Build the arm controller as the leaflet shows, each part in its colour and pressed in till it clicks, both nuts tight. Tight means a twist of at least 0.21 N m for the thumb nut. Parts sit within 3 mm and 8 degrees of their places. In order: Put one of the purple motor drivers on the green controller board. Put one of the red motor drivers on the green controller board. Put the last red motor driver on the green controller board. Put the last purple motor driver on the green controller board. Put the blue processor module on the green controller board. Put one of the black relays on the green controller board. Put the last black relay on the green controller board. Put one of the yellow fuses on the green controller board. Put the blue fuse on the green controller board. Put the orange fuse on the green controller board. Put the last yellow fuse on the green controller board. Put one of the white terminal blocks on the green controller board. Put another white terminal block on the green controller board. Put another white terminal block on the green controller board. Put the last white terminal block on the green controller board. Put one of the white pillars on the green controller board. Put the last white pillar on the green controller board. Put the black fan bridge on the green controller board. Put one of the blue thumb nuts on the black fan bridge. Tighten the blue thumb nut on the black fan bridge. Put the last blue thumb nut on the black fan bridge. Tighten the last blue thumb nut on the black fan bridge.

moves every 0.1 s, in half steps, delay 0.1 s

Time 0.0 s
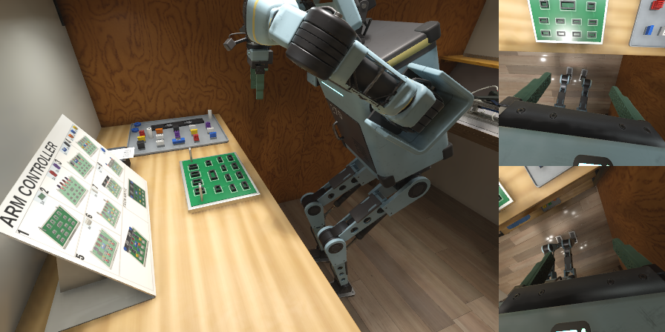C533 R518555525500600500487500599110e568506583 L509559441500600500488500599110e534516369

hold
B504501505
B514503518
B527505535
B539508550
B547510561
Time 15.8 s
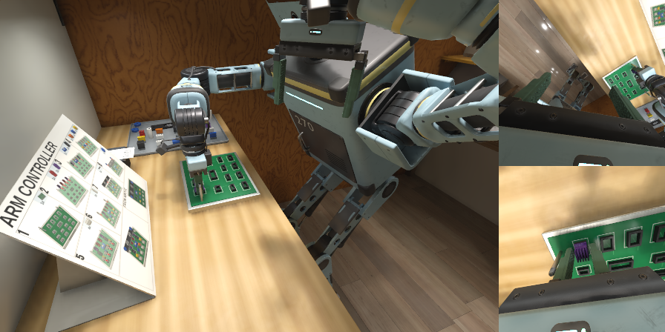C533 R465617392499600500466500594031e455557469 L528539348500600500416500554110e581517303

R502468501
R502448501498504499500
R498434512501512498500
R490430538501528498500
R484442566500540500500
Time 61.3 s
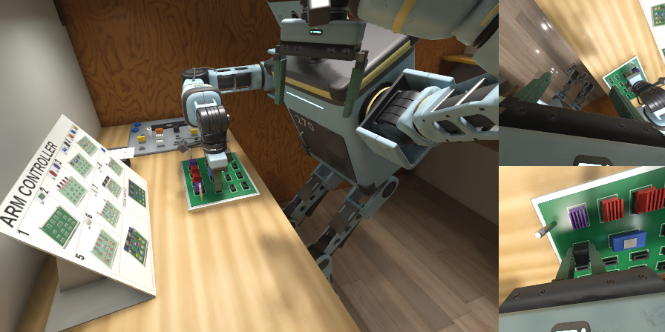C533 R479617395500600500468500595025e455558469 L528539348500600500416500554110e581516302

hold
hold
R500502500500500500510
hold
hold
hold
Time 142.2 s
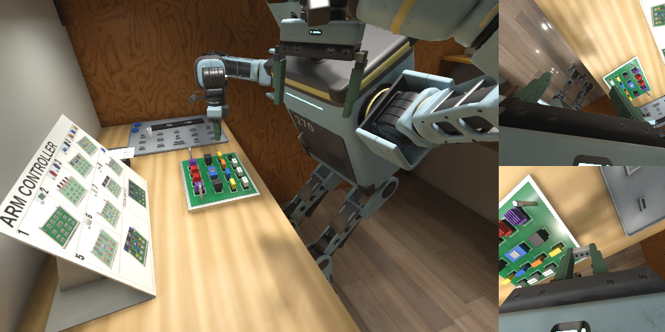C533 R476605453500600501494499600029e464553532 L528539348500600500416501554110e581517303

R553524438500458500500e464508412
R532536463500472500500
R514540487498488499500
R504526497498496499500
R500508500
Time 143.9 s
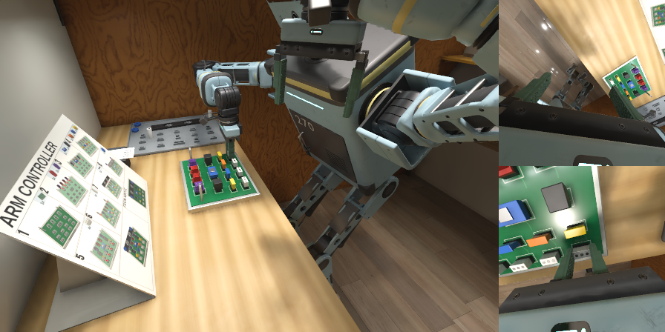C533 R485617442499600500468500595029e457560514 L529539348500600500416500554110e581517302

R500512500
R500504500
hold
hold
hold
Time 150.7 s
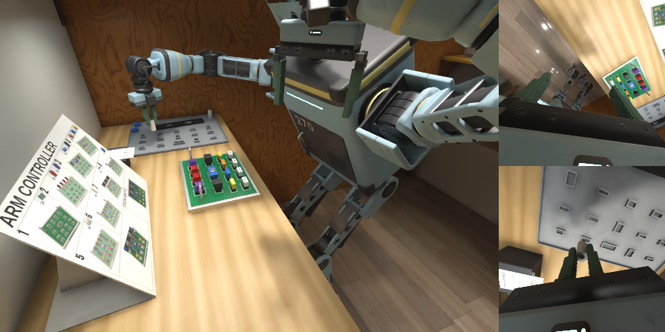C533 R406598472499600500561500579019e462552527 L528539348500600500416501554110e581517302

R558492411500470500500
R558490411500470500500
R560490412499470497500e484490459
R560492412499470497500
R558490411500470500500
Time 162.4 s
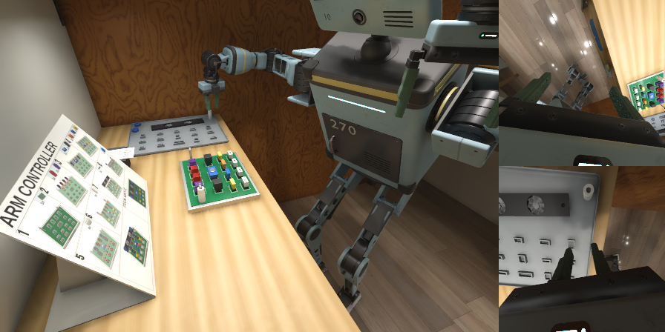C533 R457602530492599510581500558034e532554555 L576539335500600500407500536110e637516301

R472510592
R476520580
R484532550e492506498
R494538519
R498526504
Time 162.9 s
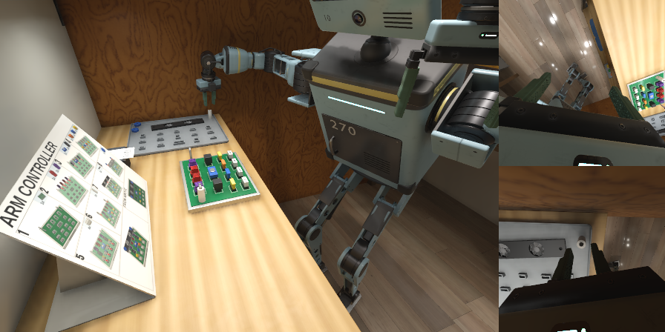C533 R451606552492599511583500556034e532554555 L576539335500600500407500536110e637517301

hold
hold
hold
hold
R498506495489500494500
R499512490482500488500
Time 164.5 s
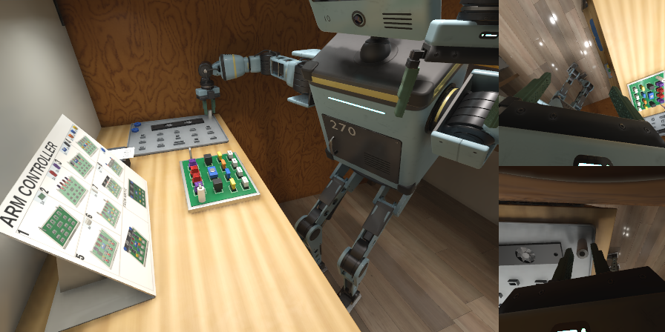C533 R450617551499600499583501556026e528556554 L576539335500600500407500536110e637517301

hold
hold
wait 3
R499468497e496504500
R498436492e500502500
R500424468
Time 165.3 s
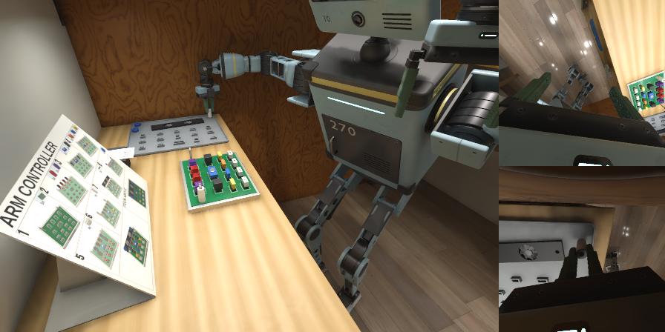C533 R450612551499600499583501556018e528556554 L576539335501600500407501536110e637517301

R499430440
R497452414501494498500
R496474400499488497500
R497486393498478499500e470504488
R497488391498468499500e463506484
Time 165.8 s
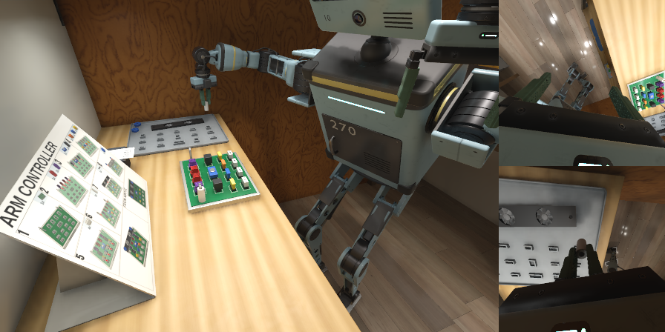C533 R450599530500600500579500561018e525554552 L576539335501600500407501536110e637516301

R497488391500464500500e456504480
R497488391500464500500
R497490391498464499500
R497490393498466499500
R498490392498466499500
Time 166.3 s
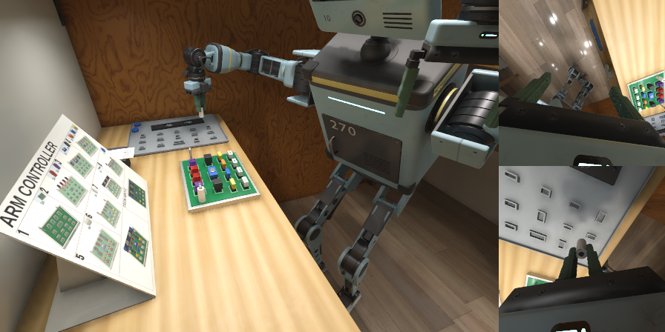C533 R450595500500600500554500584018e513554547 L576539335500600500407501536110e637516301

R498490392500466500500
R498488392500464500500
R498488392500464500500
R498488392500466500500
R497488391498466499500
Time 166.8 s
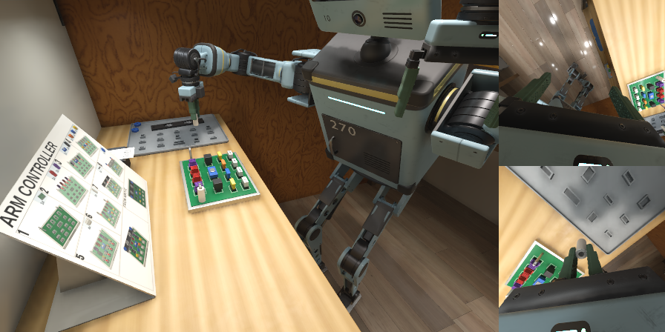C533 R450592471500600500523500597018e496553534 L576539335501600500407501536110e637516301

R498490392498464499500
R497490393500464500500
R497496398500466500500e455488425
R498506409500470500500e466490433
R499522444499480502500
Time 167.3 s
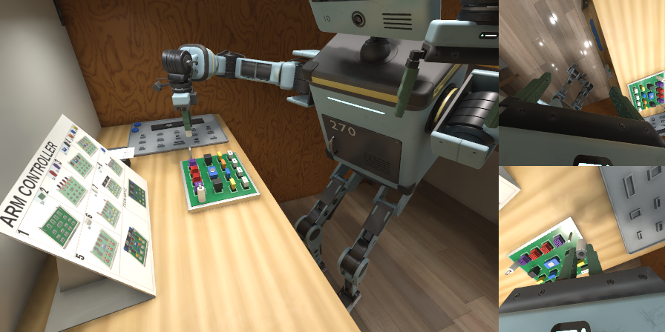C533 R449590442501600501491500600018e481551513 L576539335501600500407501536110e637517301

R500536475
R500528496498498499500
hold
R500500500500500500500
hold
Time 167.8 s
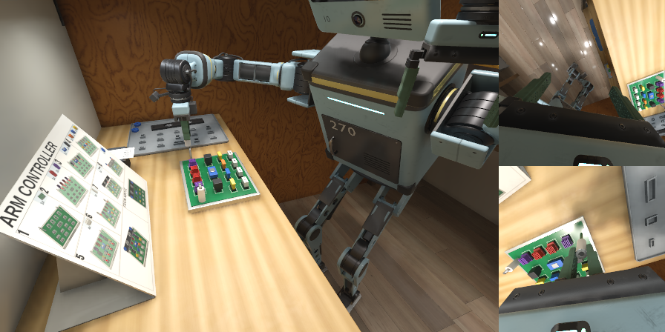C533 R449596436501600500484500599018e478553507 L576539335500600500407500536110e637517301

hold
hold
R502502501
R504504500
R504506500
R503508499
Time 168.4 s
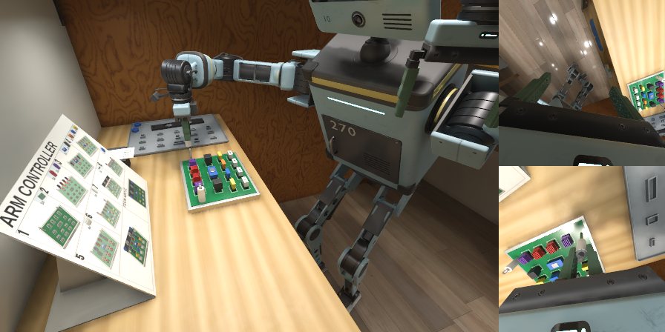C533 R450596436501600500484500599018e479553507 L576539335500600500407500536110e637517301

R500510500
R500510500
R500510500
R500508500
hold
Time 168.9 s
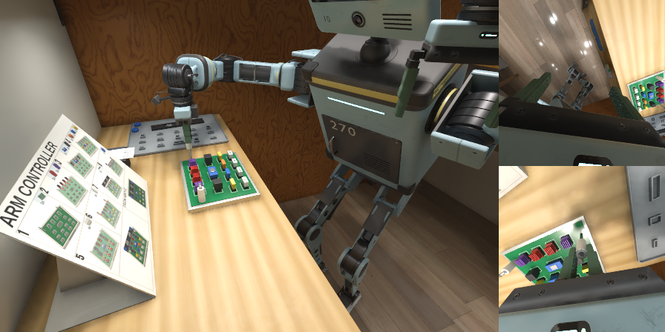C533 R450599436501600500484500599018e479553508 L576539335500600500407500536110e637517301

R500502500
hold
hold
R498518499
R499536497
R500546500
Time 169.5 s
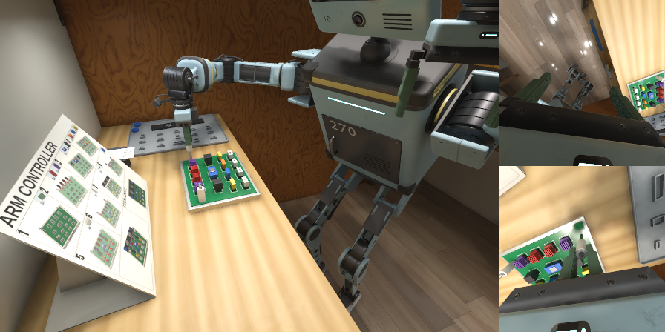C533 R450602436501600500484500599018e479554508 L576539335500600500407500536110e637517301

R498546499501500503500
R498540499
R498532499
R498522499
R497514501
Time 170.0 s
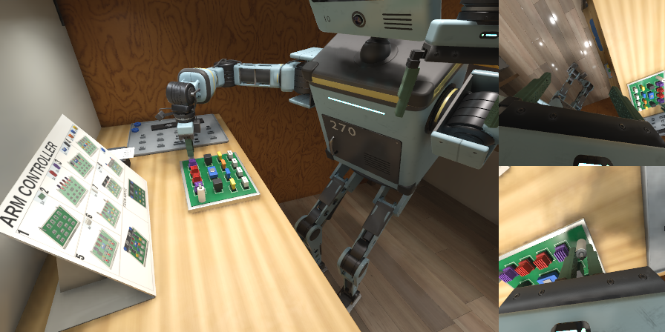C533 R450612436500600500484500599018e479558508 L576539335500600500407500536110e637517301

hold
hold
hold
R498502499
hold
hold
hold
R500500500
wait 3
R500500500500500500510
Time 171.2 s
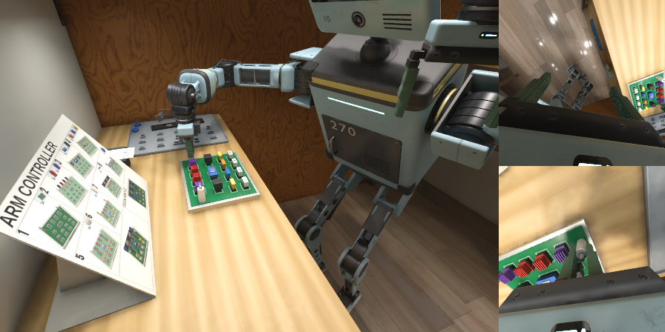C533 R450613436500600500484500599018e479558508 L576539335500600500407500536110e637517301

hold
hold
hold
R498498499
R498488499
R497474501
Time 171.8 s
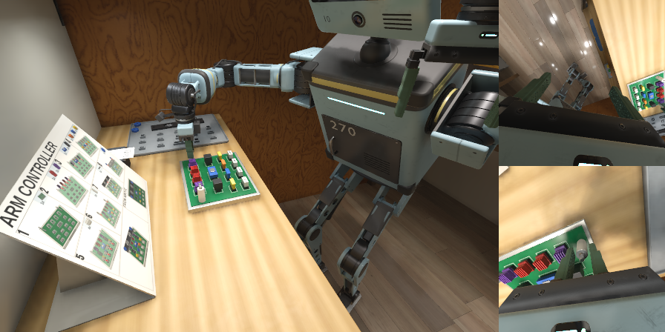C533 R450612436500600500484500599028e479558508 L576539335500600500407500536110e637517301

R498454504500504500500
R495442513500518500500
R481458547500546500500
R470482579500570500507
R463498596500580500500
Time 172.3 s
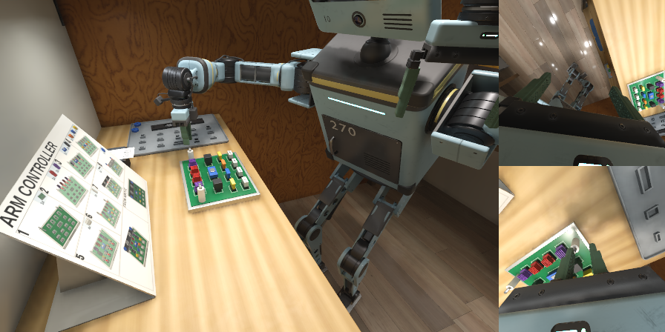C533 R447601443500600500509500600028e480555511 L576539335500600500407500536110e637517301

R461506600500582500511
R462508598500582500500
R462508598500584500506
R462510598502584501500
R464510599502582501507
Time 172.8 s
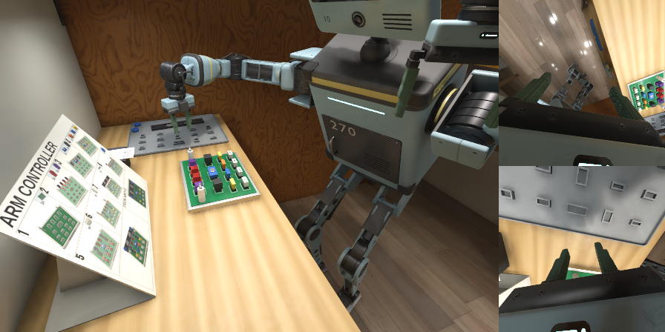C533 R436603470501600499577500564048e489555525 L576539335500600500407500536110e637517301

R463510600502582501500
R461508600502582501506
R461508600502582501500
R462508598502582501504
R462508598502584501500
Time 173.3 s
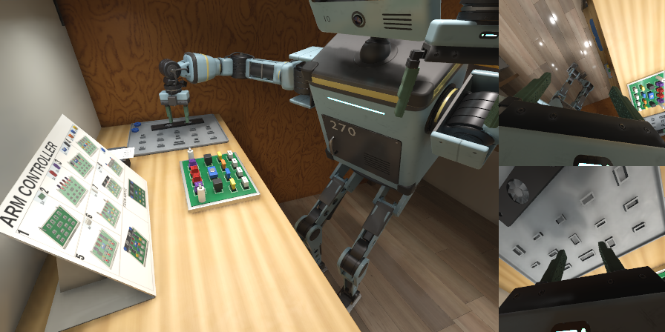C533 R425605497501600500600499490064e494555531 L576539335500600500407500536110e637517301

R462510598501582503500
R463510596501582503500
R465514593502582501500
R470532579502576501500e479504477
R475548562502566501500e481506476
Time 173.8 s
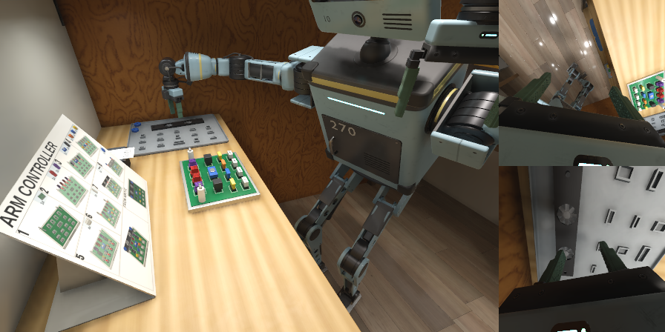C533 R415609523500600499563499422065e492556530 L576539335500600500407500536110e637517301

R485550535502542501500e487508482
R493542512502518501500
R497524501502506501500
hold
hold
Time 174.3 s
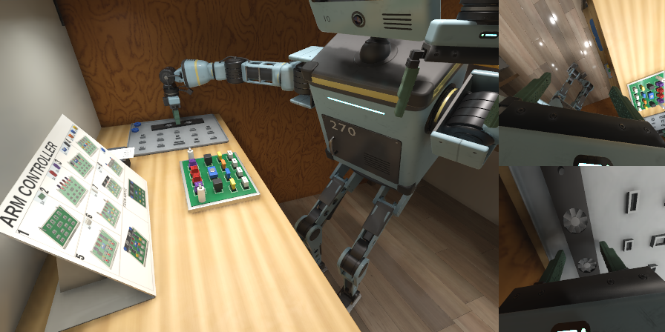C533 R412619530500600500539500408065e489558525 L576539335500600500407500536110e637517301

hold
hold
R502516501500498500500
R504528502500498500475
R502522501500498500500
hold
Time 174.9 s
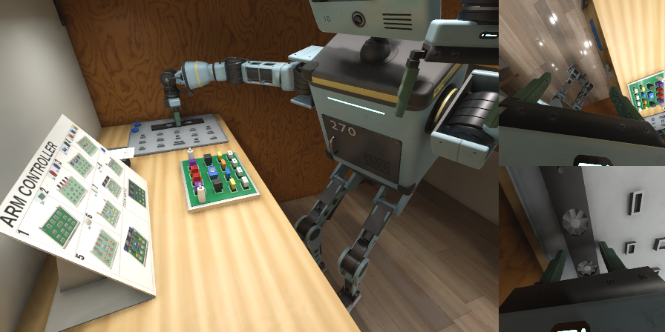C533 R412622530500600500540500408056e489559525 L576539335500600500407500536110e637517301

hold
hold
hold
R501470498500498500500
R503438490500492500500
R513422468500482500500
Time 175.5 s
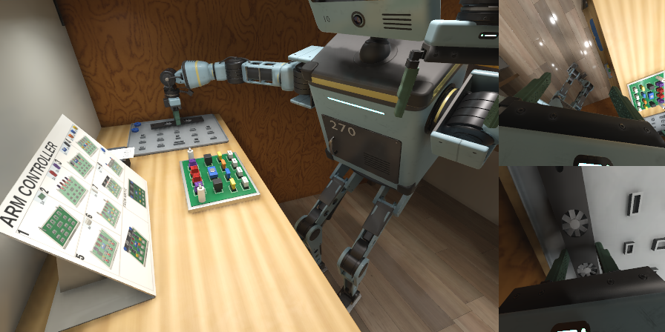C533 R412618529500600500542500409050e489558526 L576539335501600500407501536110e637517301

R523428442498472499500
R528450420498466499500
R534474405500464500500
R538488395500464500500
R540490394499466497500
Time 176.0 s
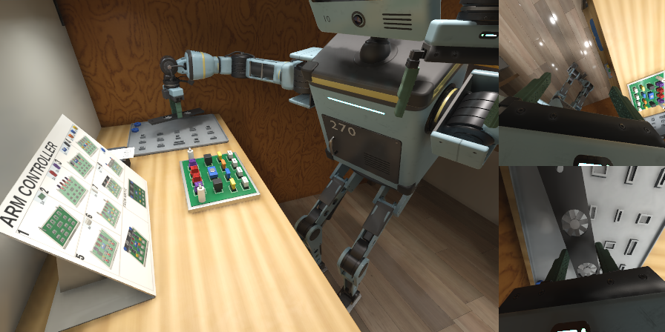C533 R420605510499600500566501425050e494555532 L576539335501600500407501536110e637517301

R538490395499466497500
R538490393498466499500
R538490393498466499500
R539490396498466499500
R538490395498464499500e474496469
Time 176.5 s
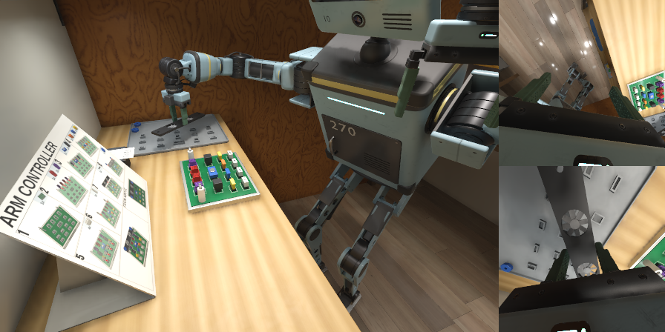C533 R431602481499600500586501450050e493555530 L576539335501600500407501536110e637517301

R538490395500464500500e471492466
R538488395500466500500
R539488396501466498500
R539488396499466497500
R539490396498466499500
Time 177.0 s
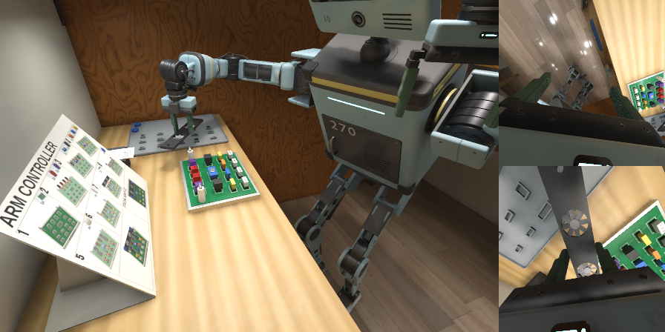C533 R442599453500600500598500481050e485554519 L576539335500600500407501536110e637517301

R538490398500466500500
R539490396500464500500e470492431
R538490395500466500500
R537488397500466500500
R538496402498466499500
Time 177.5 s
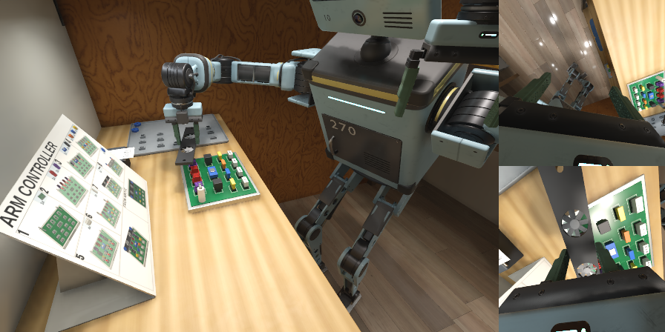C533 R453596424500600500599500514050e476553500 L576539335500600500407501536110e637516301

R532506413498470499500
R520524443500480500500
R509536475499490502500
R503526495
hold
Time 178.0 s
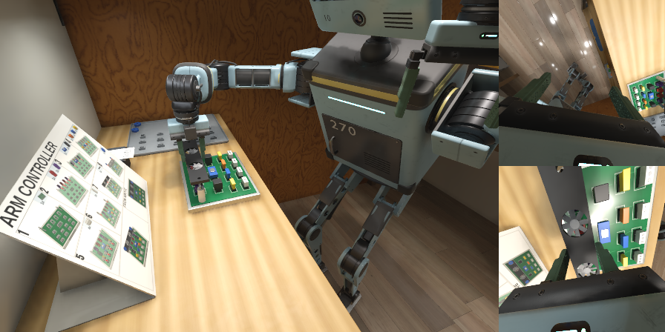C533 R459601409500600500594500533050e473555485 L576539335501600500407501536110e637516301

hold
hold
hold
hold
R499504502501500498500
R498510504
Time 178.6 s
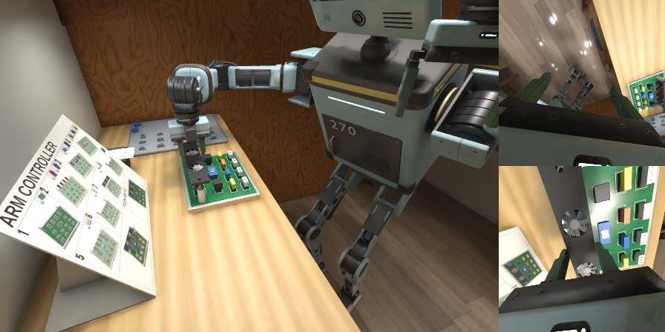C533 R459601409500600500594501533050e473556485 L576539335500600500407500536110e637516301

R499512502
R499508502
R500508500
R500508500
R500506500
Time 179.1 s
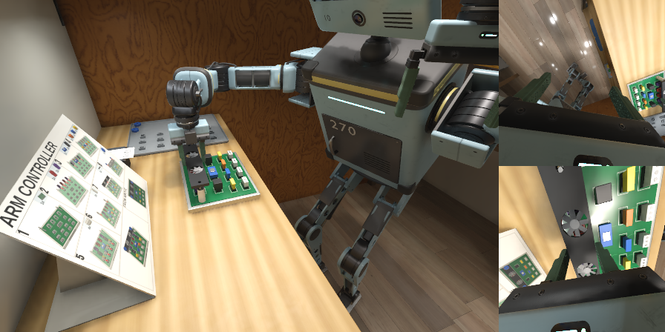C533 R459604409500600500594500533050e473557485 L576539335500600500407500536110e637516301

hold
hold
hold
R503506499
R503512499
R501512498502500501500
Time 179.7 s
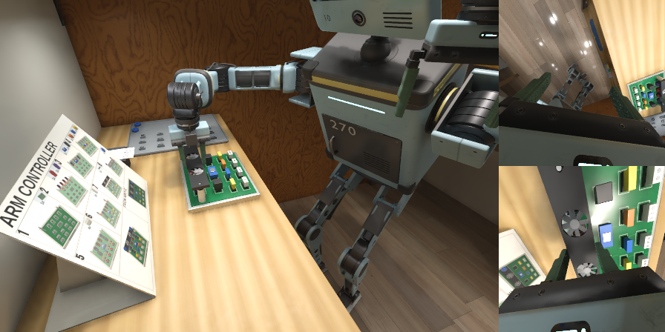C533 R459606409500600500594500533050e473557485 L576539335500600500407500536110e637516301

R502510501
hold
hold
hold
R500500500500500500500
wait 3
R500500500500500500510
hold
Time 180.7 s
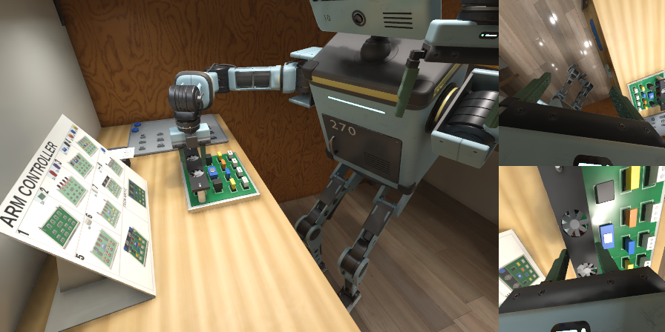C533 R459607409499600500594501533050e473558485 L576539335500600500407500536110e637516301

hold
hold
R500496500
R500484500
R500472500
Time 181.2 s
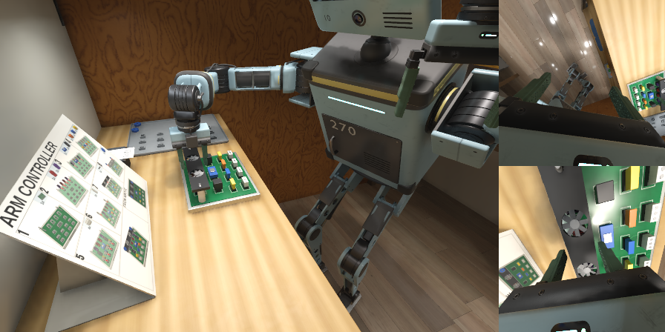C533 R459606409499600500594500533060e473558485 L576539335500600500407500536110e637516301

R500462500
R502460501
R502466501501500498500
R501474498
R498486499
